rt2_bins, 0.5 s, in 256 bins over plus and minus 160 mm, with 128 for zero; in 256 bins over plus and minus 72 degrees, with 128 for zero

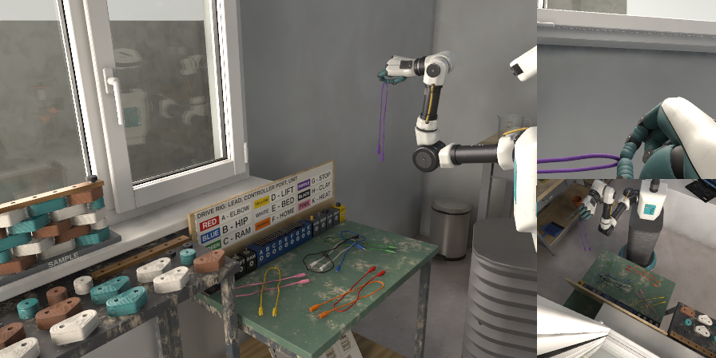R 519 -397 620, 60 -65 -46, 80 47 37, 0, tips 17 37 108, 19 49 108, 7 45 63, -10 44 56, -22 42 50. Base. Camera 204 1264 783, 41 -86 -30, -91 -42 -4

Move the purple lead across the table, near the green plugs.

0 162 126 63 155 134 121 255 128 128 128 128 128 128 128 128 128 128 128 128 128 128 128 128 128 128
